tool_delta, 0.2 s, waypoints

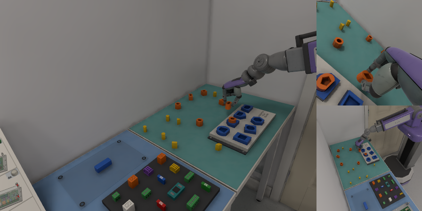R 301 450 825, -3 100 2, -80 -4 60, 3, tips 15 30 121, 16 63 122, 7 32 71, -8 28 65, -17 31 56. Base. Camera 1272, -3 47 88, 100 6 0

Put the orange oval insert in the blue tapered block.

R453468500500499508497t502518494i503481494m500500500r500500499l500500500 B500500500
